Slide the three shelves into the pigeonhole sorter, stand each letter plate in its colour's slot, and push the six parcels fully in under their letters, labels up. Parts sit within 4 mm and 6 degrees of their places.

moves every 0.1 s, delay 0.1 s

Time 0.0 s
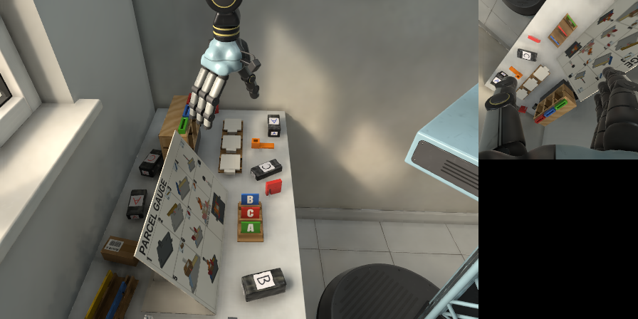C542 R499614433500600500424500435152t500408676i530590678m500590678r470590678e586468427

hold
Ri500503499r500503499
Ri500513494r500513494
Ri500520490r500520490
Ri500527483r500527483
Ri500521485r500521485
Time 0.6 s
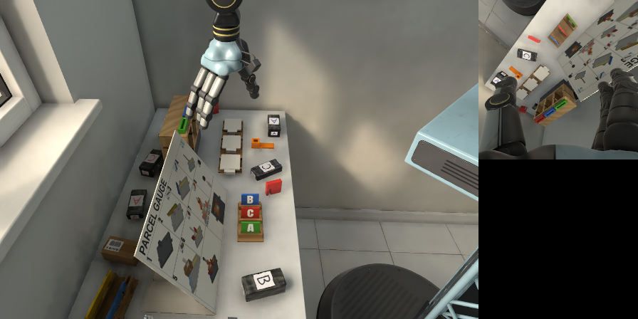C542 R499614433500600500424500435152t500408676i530606671m500590678r470606671e586468427

Ri500513490r500513490
Ri500507494r500507494
hold
hold
R501503502
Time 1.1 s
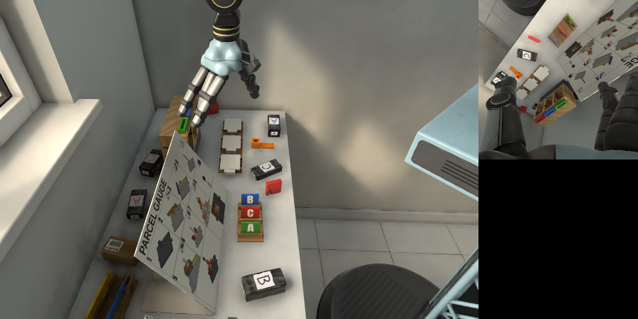C542 R499614433500600500424500435152t500407676i530624657m500590678r470624657e586468427

R503507506501501501500
R504513511502503501500
R506518514502504501500
R506522515502504502500
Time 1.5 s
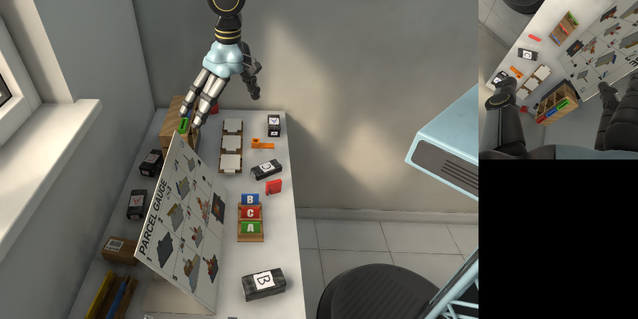C542 R500617436499600502423500436152t500407676i530625657m500590678r470625657e585469427

R506524518503504502500
R507524518503504502500
R508525516503504502500
R508525516503504502500
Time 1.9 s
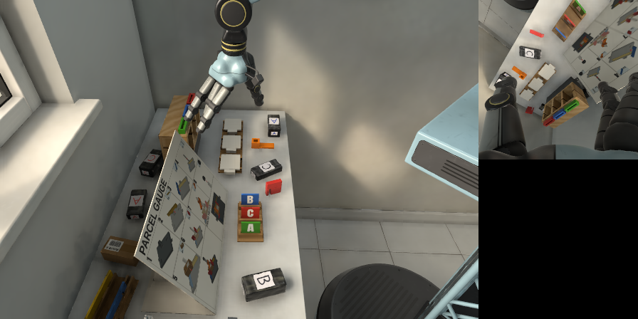C542 R503626442497600505419501441152t500407676i530625657m500590678r470625657e582472429

R507523517504504502500
R506523517504504502500
R505523517503504502500
R505524517503504502500
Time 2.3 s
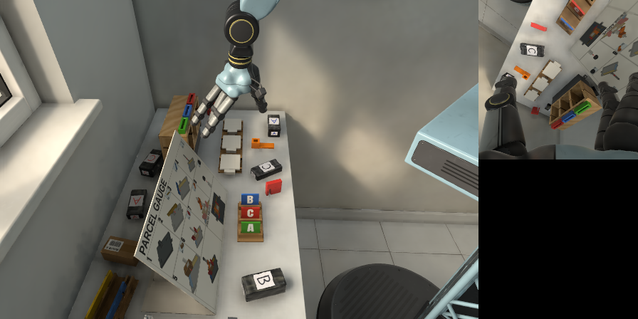C542 R505636449495599510416501445152t500407676i530625657m500590678r470625657e578475429

R505524517503504502500
R506524516503504503500
R507525515503505502500
R507525516504504502500
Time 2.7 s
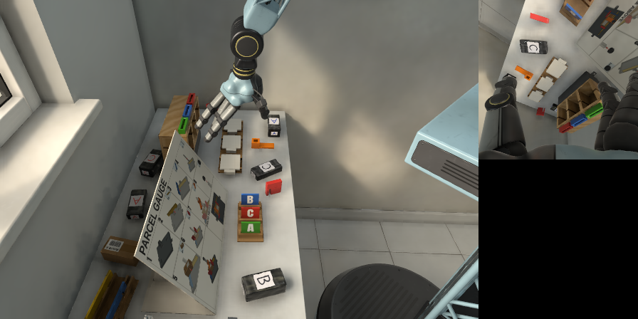C542 R507646456493599513413500451152t500407676i530625657m500590678r470625657e572480430

R506525516504504502500
R505521514503504502500
R505517512502503501500
R503510508502502501500
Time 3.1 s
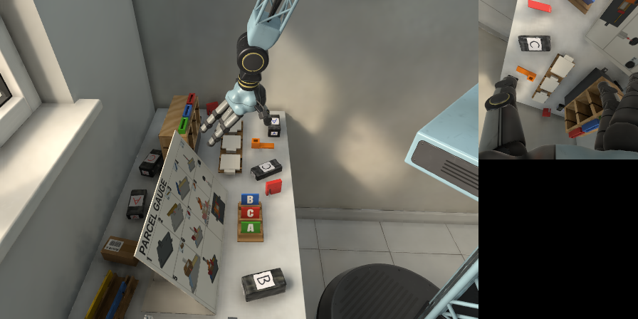C542 R509656462491598518410500456152t500407676i530625657m500590678r470625657e566486428

hold
hold
hold
R501500501
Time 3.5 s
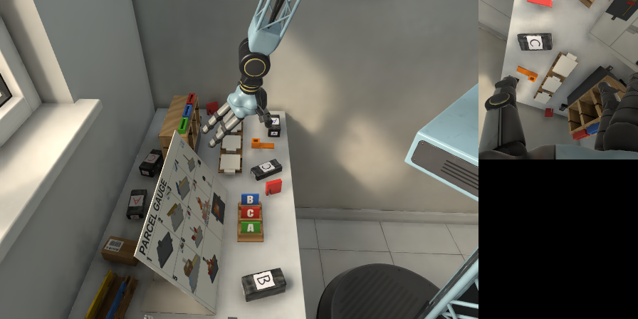C542 R510658464491598520409500458152t500407676i530625657m500590678r470625657e564488427

hold
Rt500501500i500499501m500498500r500499501
Rt500494496i500486511r500486511
Rt500504501i500484512m500486504r500484512
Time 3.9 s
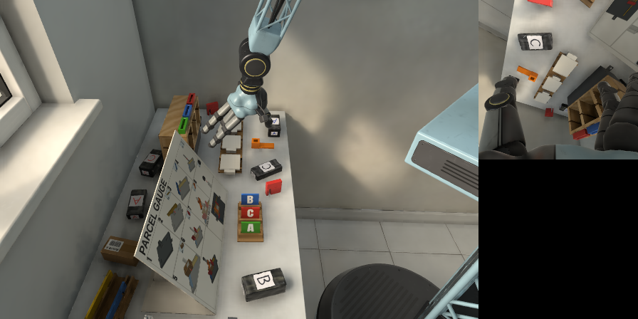C542 R510658464491598520409500458152t500408676i530624657m500589678r470624657e564488427

Rt500507502i500483512m500485504r500483512
Rt500510504i500484510m500486504r500483510
Rt500508503i500487507m500490502r500482510
Rt500507502i500492504m500492501r500482509
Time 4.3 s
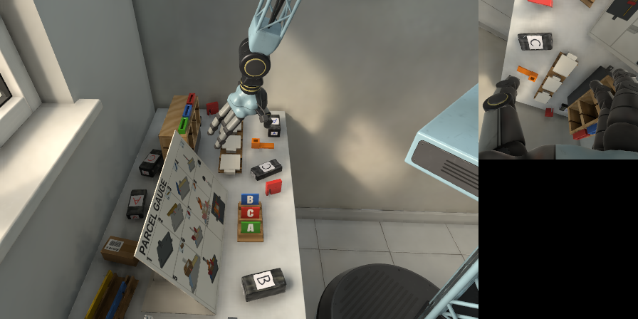C542 R510658464491598520409500458137t500413677i530603673m500574683r470602673e564488427

Rm500494500r500481508
Rt500505501m500495500r500481507
Rt500504500m500495499r500481506
Rt500505500m500495499r500480504
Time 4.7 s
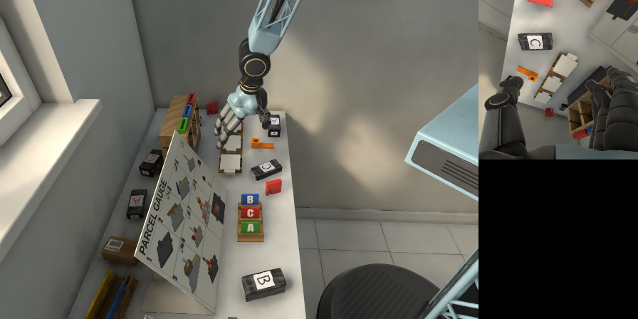C542 R510658464491598520409500458122t500420679i530598675m500565683r470579683e564488427

Rt500505500m500495499r500480504
Rt500507501m500494499r500480502
Rt500508501m500494499r500480501
R500501500t500508500m500494498r500480500
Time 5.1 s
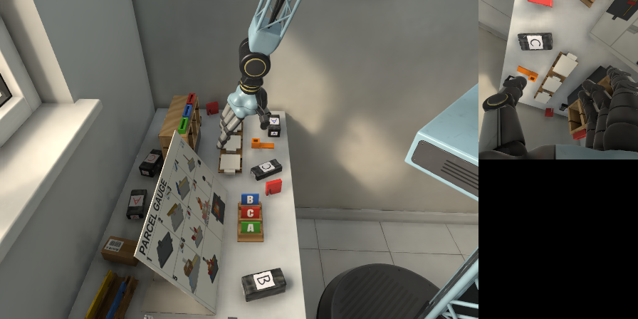C542 R510658464491598520409500458108t500426680i530598675m500558682r470554687e564488427

R497505499501502500500t500507500m500494499r500480499
R494511498502506501500t500507499m500494498r500480498
R491518497503510501500t500507499m500494498r500481497
R490523498503512501500t500508499r500481496
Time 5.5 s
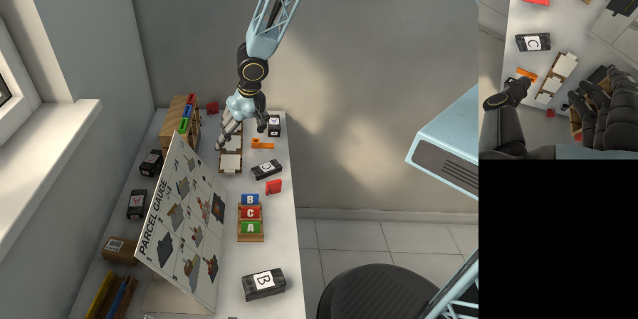C542 R509661464491597522407500463091t500435680i530598675m500550680r470529686e561490425

R489526498504513501500t500510498m500498499r500481495
R490526497504513501500t500510498r500482494
R489526495505513501500t500510497r500482493
R488526495505513501500r500483492
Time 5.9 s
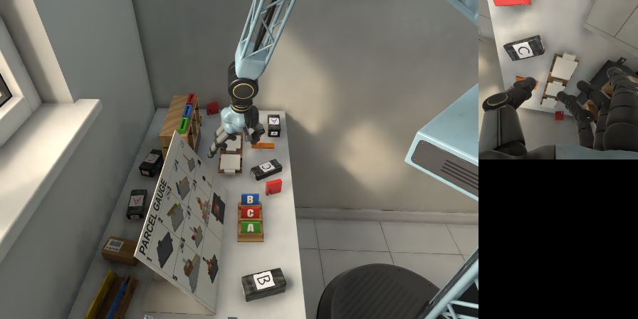C542 R505672463495596527402501480077t500446678i530598675m500547678r470506680e551500415

R488526496505513501500r500485492
R489524496504513501500r500490493
R492519497503510501500r500493494
R494514497503507501500r500495495
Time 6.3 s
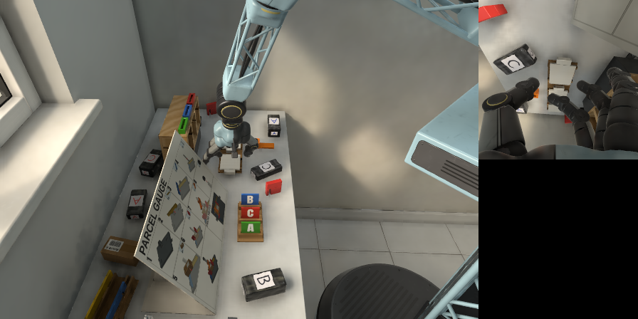C542 R500682462500594533400500499072t500451676i530598675m500547678r470489670e542513404

R497507498r500496495
R499503498501501500500r500496495
Rr500497495
Rr500497495
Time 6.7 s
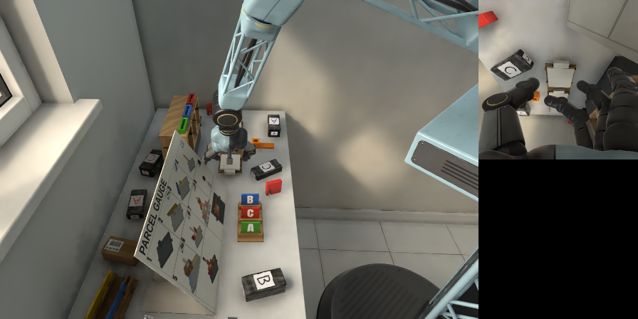C542 R499685461501594535400500503072t500451676i530598675m500547678r470483664e539518399

Rr500497495
R500502500r500497495
R500505501r500497495
R499509500r500498495
R498513500501500500500r500498495
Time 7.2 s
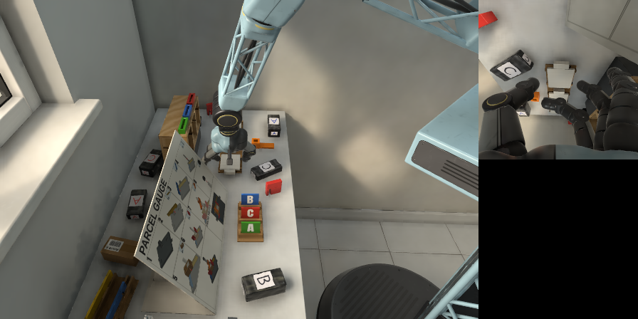C542 R499686461501594535400500503072t500451676i530598675m500547678r470479657e539519399

R498515499r500498495
R498516499501500500500r500498494
R497515500501500500500r500498494
R499516500502500500500r500498494
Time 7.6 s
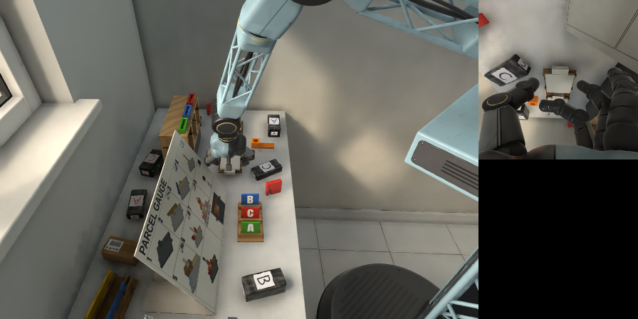C542 R498691461501593536400500503072t500451676i530598675m500547678r470476650e536525398

R499516500r500499494
R498515499r500499494
R498514502r500499494
R499514502r500499494
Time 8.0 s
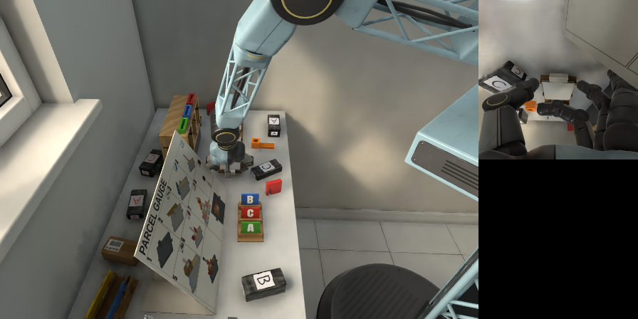C542 R497698461501593538400500503072t500451676i530598675m500547678r470474642e534532395

R500513502r500499494
R499510501r500500494
R500506501r500500494
R501504501501500500500i500498501r500500494
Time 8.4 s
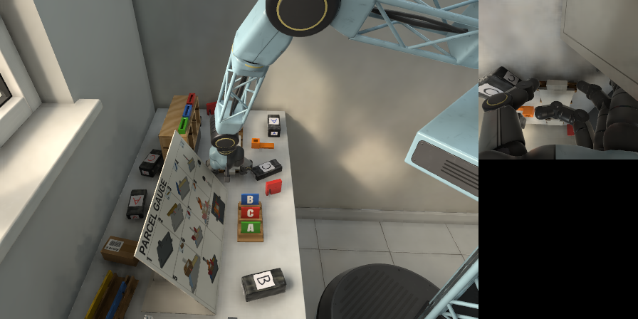C542 R496703461501593538400500503072t500451676i530598675m500547678r470473634e533536396

Ri500497502r500500494
Ri500495502r500500494
Ri500494503r500501494
Ri500493503r500501495
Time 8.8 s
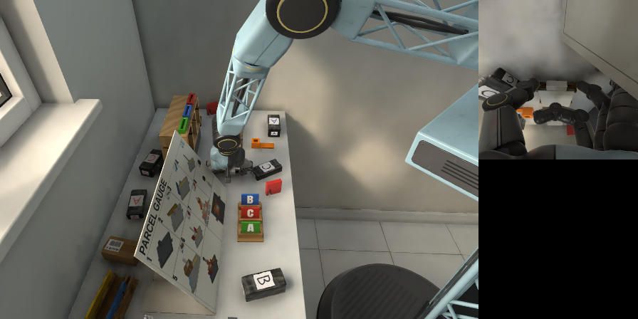C542 R497703461499592538400498503072t500451676i530598675m500547678r470474626e533537395

Ri500492503r500501495
Rt500508500i500505497m500492500
Ri500517490
Ri500517490
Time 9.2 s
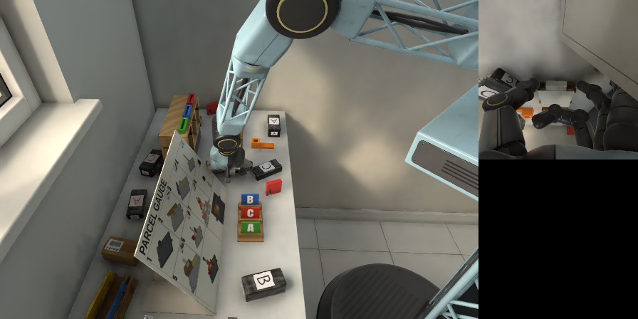C542 R496703461499593538400498503069t500453676i530598674m500545678r470475620e533537395

Rt500508500i500517489
Rt500510500i500508494
Rt500511500i500501499m500499500
Ri500497502m500498500
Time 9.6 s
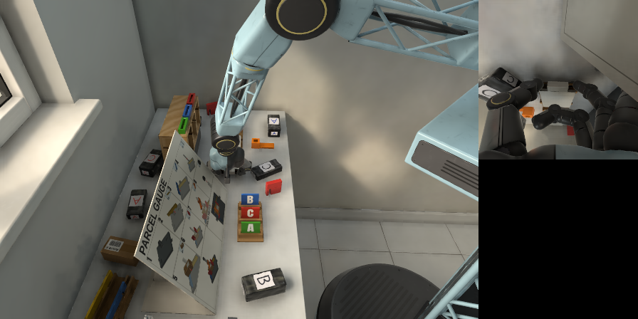C542 R497703462501592538400500503056t500460676i530618662m500539678r470475619e533537395

R500501500t500504500
Rt500497500
Rt500491499
Rt500485499m500499499
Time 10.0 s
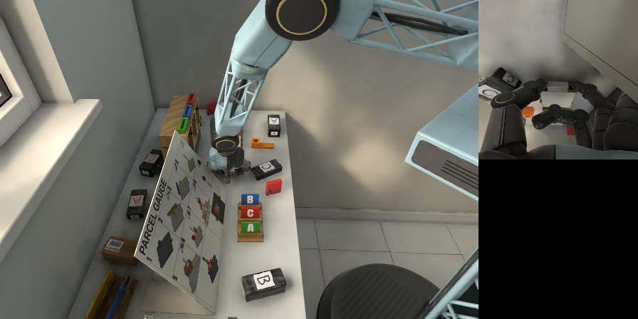C542 R497703462501592538400500503049t500465676i530615664m500538678r470475619e533537395

Rt500482499m500501499
Rt500485499m500502499
Rt500494500m500503500
Rt500506501m500504501
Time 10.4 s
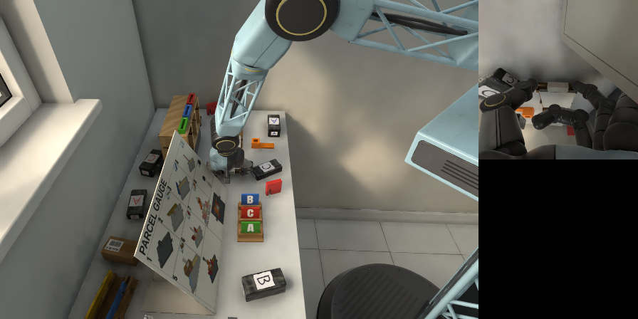C542 R497704462501592538400500503067t500448675i530615664m500538677r470475619e533537395

R500499501t500511501m500502502
Rt500510501m500500502
Rt500509501
R501500500t500504500m500497501
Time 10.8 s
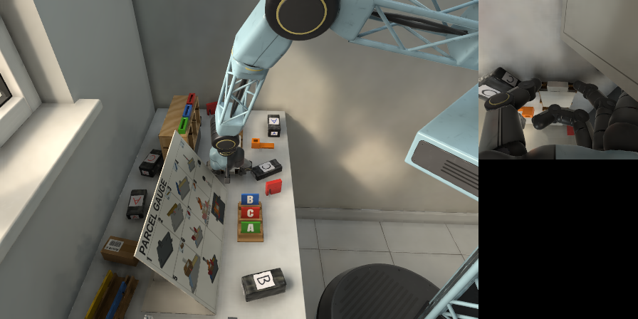C542 R497703462501592538400500503060t500457676i530615664m500540679r470475619e533537395

Rm500496500
Rm500495499
Rt500513500m500500499
Rt500506503m500493499
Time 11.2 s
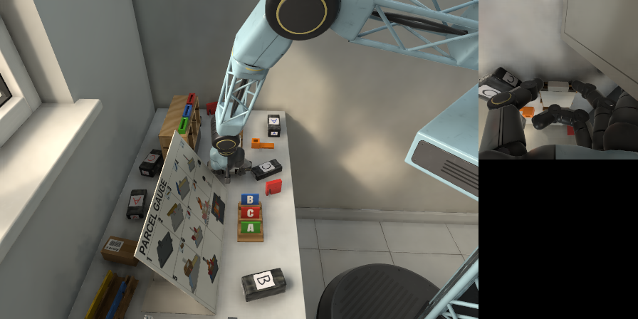C542 R497703462501592538400500503053t500460676i530615664m500536679r470475619e533537395

Rt500505500m500495501
Rt500509501
Rt500509502m500495502
Rt500506502m500495501
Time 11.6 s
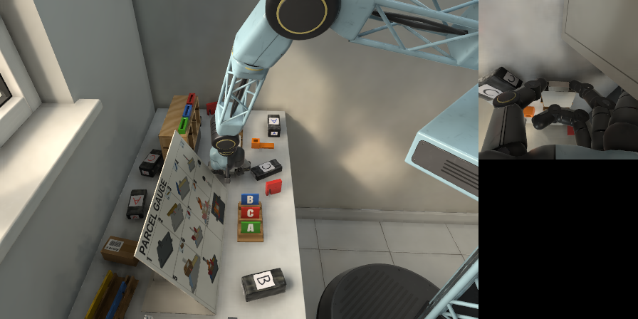C542 R497703462501592538400500503041t500468677i530615664m500532679r470475619e533537395

Rm500495501
Rm500494501
hold
Rm500493500
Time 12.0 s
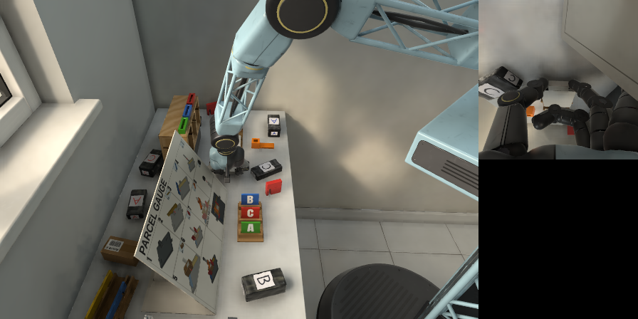C542 R497702461502592538400500503037t500469680i530615664m500529681r470475619e533537395

Rt500504500
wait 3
R501500502
R501496502
R500491502
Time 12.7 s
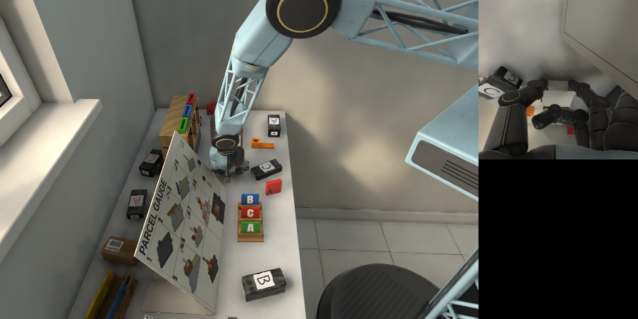C542 R497702462501592538400500503036t500469680i530615664m500528682r470475619e533536395

R500486500t500505500
R500484500
R501484501t500506500
R502485504t500506500m500493498
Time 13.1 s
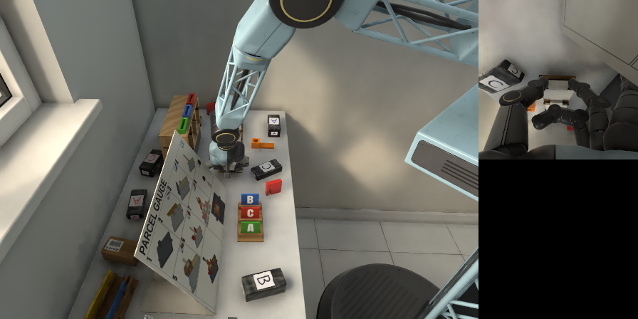C542 R497697462501592538400500503036t500469681i530615664m500529683r470475619e534532395

R502486505t500506500
R502488504
R502491503
hold
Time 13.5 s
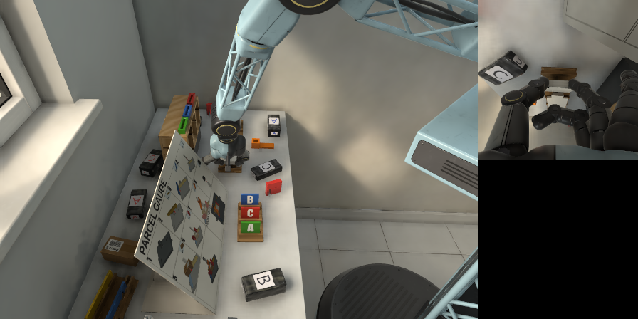C542 R498692463501592538400500503036t500470682i530615664m500529682r470475619e536527396

hold
hold
hold
Ri500493505
Ri500489507
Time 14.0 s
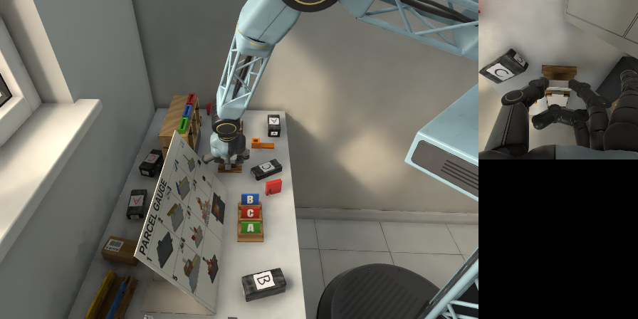C542 R498691464501592538400500503036t500470682i530615664m500529682r470475619e536526397

Ri500489507
Ri500489506
Ri500490505
Ri500491504
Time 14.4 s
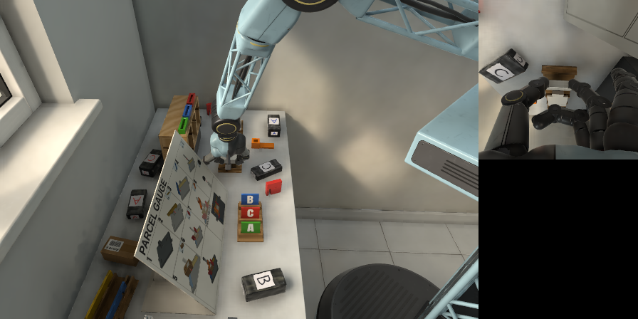C542 R498691464501592538400500503036t500470682i530601673m500529682r470475619e536526397

Ri500493503
Ri500494502
Ri500495502
hold
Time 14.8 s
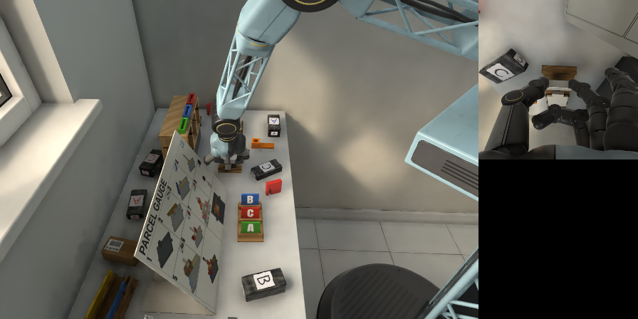C542 R498691464501592538400500503036t500470682i530592677m500529682r470475619e536526397

hold
R501496500500497500500
R502493501500494500500
R502488503500490500500
R502486504500487500500
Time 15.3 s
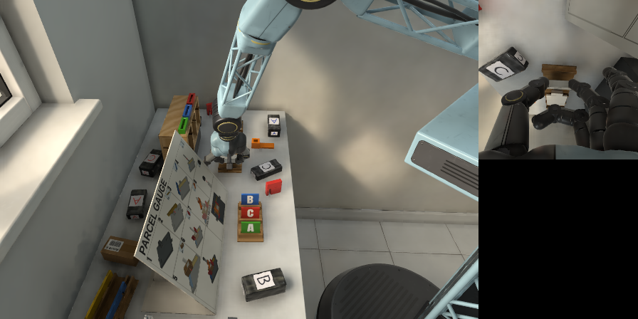C542 R498690464499592538400500499036t500470682i530590678m500529682r470475619e537524397

R503484505500485500500
R504484505500485500500
R504484505500486500500
R503485505500486500500
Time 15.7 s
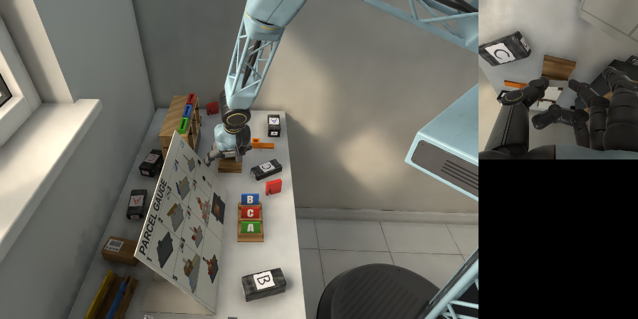C542 R499684466492592538402500480036t500470682i530590678m500529682r470475619e539517399

R501487504500485500500
R501490503500485500500
R500493503500486500500
R500496502500486500500
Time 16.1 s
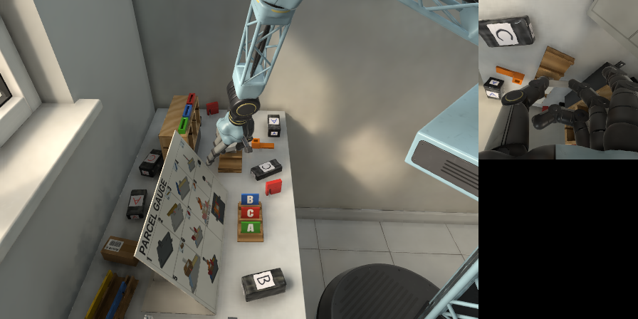C542 R499679467485592535408500460036t500470682i530590678m500529682r470475619e543511403

R499496501499486500500
R499496501499485500500
R499496502500485500500
R499497501500485500500
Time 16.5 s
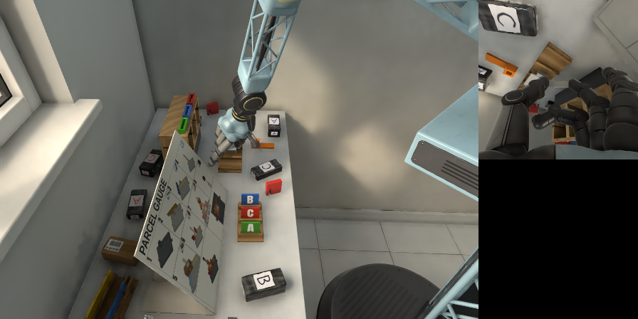C542 R499677468478593531418500442036t500470682i530590678m500529682r470475619e545508408

R498496500500486501500
R499496501500486501500
R499496501500486500500
R499496501499485500500
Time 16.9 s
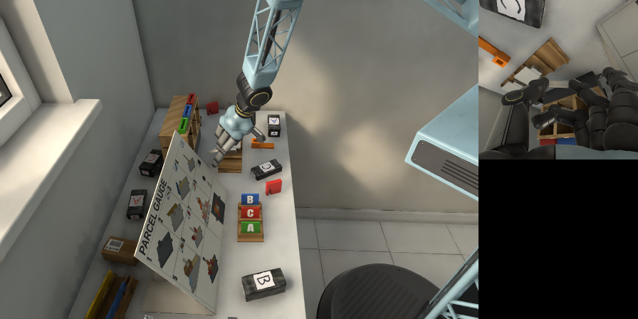C542 R498676468472592526432500427036t500470682i530590678m500529682r470475619e546506412

R499496502499485500500
R500496502500485500500
R499496501500486500500
R499497500500486500500
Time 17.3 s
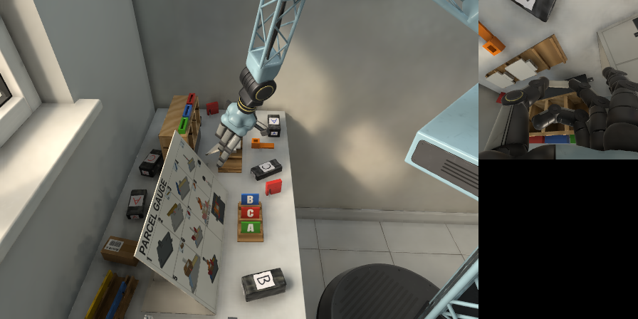C542 R498674468467592520448500414036t500470682i530590678m500529682r470475619e550504419

R500497502499485500500
R500496502499485500500
R499495502500485501500
R499495501500486501500
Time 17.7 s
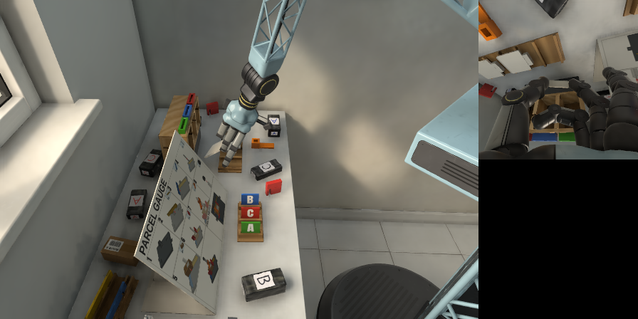C542 R497673468464593512467500406036t500470682i530590678m500529682r470475619e554502429

R499496500500485500500
R499496501499486500500
R499497501499488500500
R499498500499491500500
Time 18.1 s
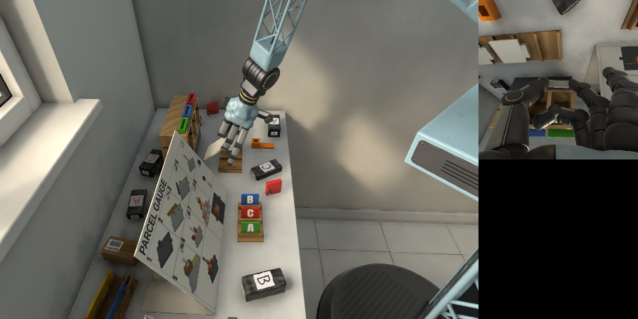C542 R496671468462593505487500401036t500470682i530590678m500529682r470475619e559501438

R499499499
hold
hold
Ri500495501
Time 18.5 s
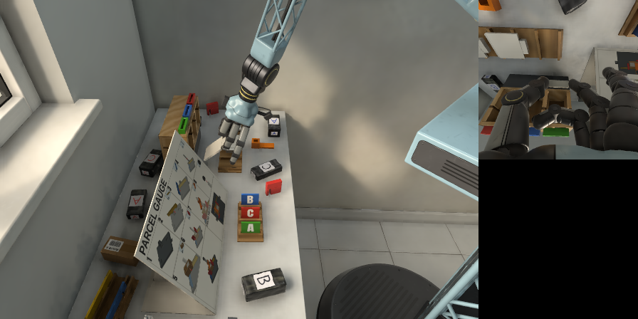C542 R496671468462593502495500400036t500470682i530590678m500529682r470475619e562501444

hold
Ri500495500
Ri500495500
Ri500495500
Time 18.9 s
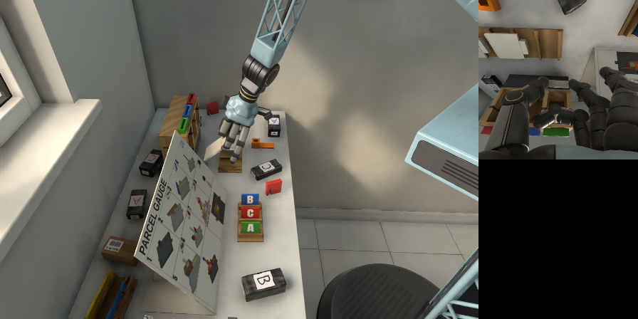C542 R496671468462593502495500400036t500470682i530583678m500529682r470475619e562501444

Ri500494500
hold
R500501500
R499504500
R498509500
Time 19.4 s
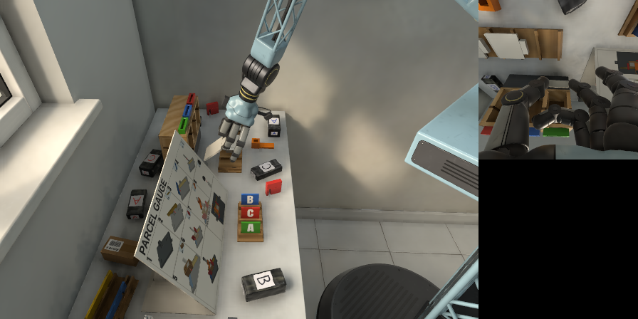C542 R496671468462593502495499400036t500470682i530577678m500529682r470475619e562501444

R497514501
R496516502
R496516502
R497515502
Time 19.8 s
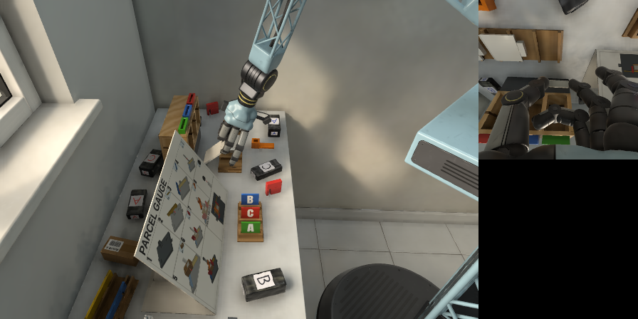C542 R495676468462593501495499400036t500470682i530577678m500529682r470475619e559505444

R498515501
R498516501
R497516500
R497516499
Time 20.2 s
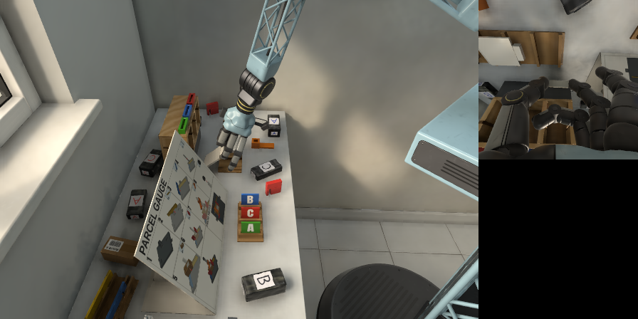C542 R494682469462593501495499400036t500470682i530577678m500529682r470475619e555511444

R498516499
R498516500
R499515501
R499514501
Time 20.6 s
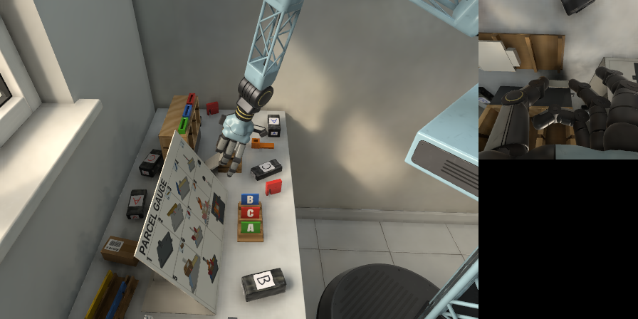C542 R493689469462593501495499400036t500470682i530577678m500529682r470475619e551517442

R500515500
R500514500
R500511500
R500507500
